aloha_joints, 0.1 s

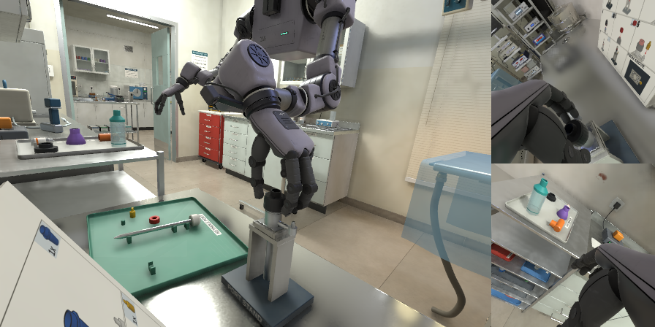R joints -41 61 132 14 -48 51, 344 -389 240, 0 0 -100, 100 0 0, 96, tips 15 -12 123, 26 105 124, 5 106 125, -16 106 122, -40 102 103. L joints 20 17 72 -20 -93 90, 485 516 179, 1 -1 -100, 13 -99 1, 48, tips 15 -15 124, 23 -78 126, 5 -78 125, -11 -40 66, -27 -38 59. Torso joints 626. Base. Camera 735 779 327, -57 -78 -26, -82 57 7
[0.349, 0.304, 1.264, -0.350, -1.631, 1.579, 0.50, 0.015, -0.015, 0.124, 0.023, -0.078, 0.126, 0.005, -0.078, 0.125, -0.011, -0.040, 0.066, -0.027, -0.038, 0.059, -0.717, 1.064, 2.299, 0.242, -0.846, 0.892, 1.00, 0.015, -0.012, 0.123, 0.026, 0.105, 0.124, 0.005, 0.106, 0.125, -0.016, 0.106, 0.122, -0.040, 0.102, 0.103, 0.626, 0.000, 0.000, 0.000]

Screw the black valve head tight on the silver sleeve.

[0.510, 0.276, 1.024, -0.370, -1.784, 1.892, 0.50, 0.015, -0.015, 0.124, 0.023, -0.078, 0.126, 0.005, -0.078, 0.125, -0.011, -0.040, 0.066, -0.027, -0.038, 0.059, -0.719, 1.066, 2.299, 0.243, -0.844, 0.894, 1.00, 0.015, -0.012, 0.123, 0.026, 0.105, 0.124, 0.005, 0.106, 0.125, -0.016, 0.106, 0.122, -0.040, 0.102, 0.103, 0.626, 0.000, 0.000, 0.000]
